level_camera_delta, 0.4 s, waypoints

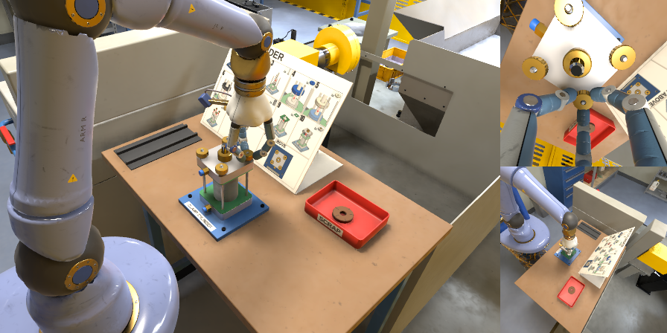R 8 481 632, 0 100 0, 67 0 74, 20, tips 0 -19 145, 16 9 146, -15 9 145. Base. Camera 646, 2 64 77, 100 -3 0

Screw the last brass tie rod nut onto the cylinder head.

R500499500500545500485t500519491i476487484m522488485
